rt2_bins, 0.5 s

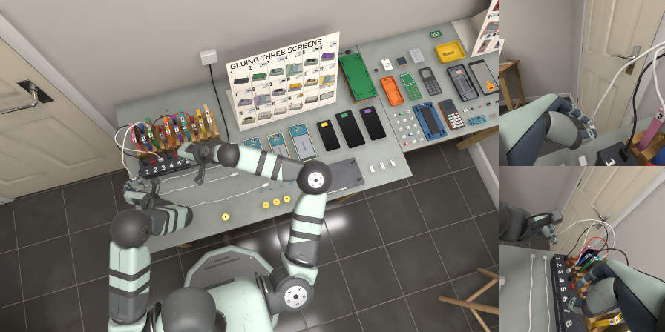R 517 -20 208, -12 13 -98, 74 67 0, 11, tips 13 23 105, 13 56 105, 6 36 63, -8 34 55. L 530 180 133, 81 0 -59, 0 -100 0, 5, tips 13 -26 105, 14 -50 105, 5 -38 52, -8 -36 47. Base. Camera 186 -107 1253, 25 -10 -96, -28 -96 2

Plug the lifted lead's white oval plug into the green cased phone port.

0 128 126 128 129 128 128 220 128 128 128 128 128 128 128 128 128 128 128 128 128 126 128 129 128 128 255 128 128 128 128 128 128 128 128 128 128 128 128 121 31 128
